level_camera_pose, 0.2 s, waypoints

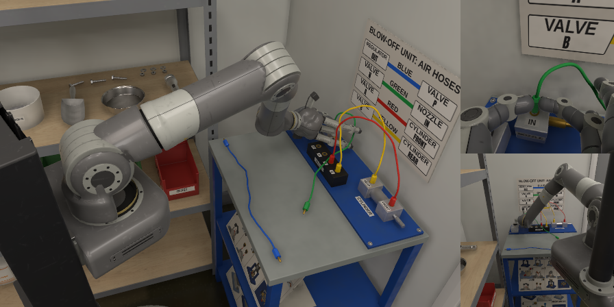R 364 790 1115, 85 33 42, 44 0 -90, 5, tips 0 -17 161, 30 95 176, 0 11 163, -30 95 176. Base. Camera 870, 1 64 77, 100 -1 0
R591698529585533542544500410005t500500500i500500500m500500500r500500500 B500500500

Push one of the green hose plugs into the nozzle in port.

R589700528581543540544500410000t500522485i500499501m500468476
